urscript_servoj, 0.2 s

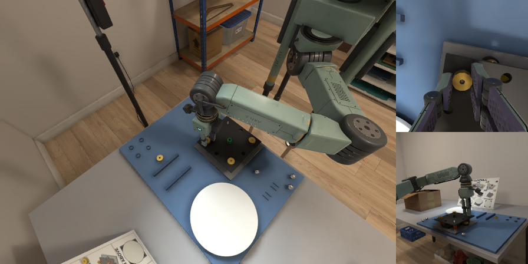R joints -46 97 78 113 79 99 10, 659 -89 86, 0 0 -100, -98 -18 0, 23. Torso joints 555. Base. Camera 894 138 666, -34 -40 -85, -71 70 -4
servoj([-0.7945, 1.6858, 1.3563, 1.9795, 1.3823, 1.7211, 0.1807])
rq_move(207)
set_torso([0.555])
set_base([0.000, 0.000, 0.0000])

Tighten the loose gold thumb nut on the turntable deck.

servoj([-0.7979, 1.6967, 1.3649, 1.9837, 1.3753, 1.7054, 0.6843])
rq_move(224)
